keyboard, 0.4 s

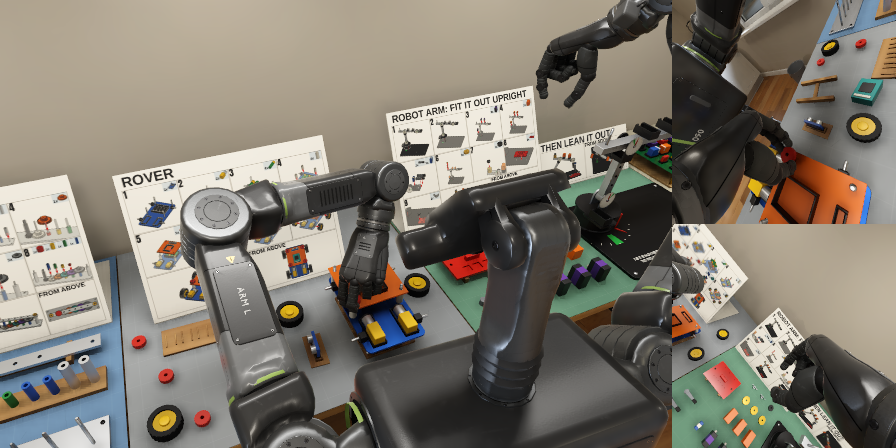R 387 349 768, 0 100 0, -67 0 74, 17, tips 15 24 124, 15 69 126, 6 44 74, -10 40 66, -21 40 59. L 35 654 572, 0 100 0, 31 0 95, 18, tips 15 -28 125, 23 -62 125, 6 -61 125, -10 -43 56, -22 -42 51. Base. Camera 758, 0 64 77, 100 0 0

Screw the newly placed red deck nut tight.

L> z6 thumb 0 7 1 index 0 -5 0 middle 0 -5 1
